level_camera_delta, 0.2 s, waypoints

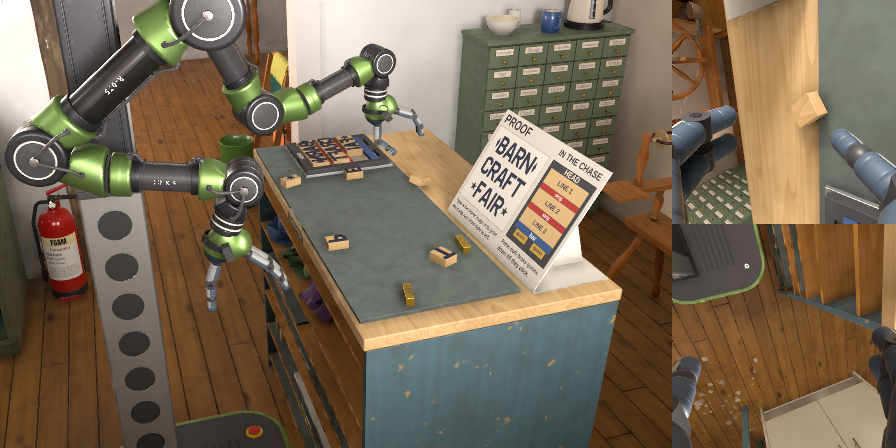R -176 780 1203, 27 96 5, 95 -27 17, 126, tips 0 -75 146, 12 74 147, -12 74 147. L 183 725 1865, 61 79 6, -79 61 -9, 71, tips 0 45 146, 12 -44 147, -12 -43 146. Base. Camera 876, 0 47 89, 100 1 0

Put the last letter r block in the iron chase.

R500500500i500500500m500500500 L508510508522546514500t500500500i500499500m500500500 B500500500
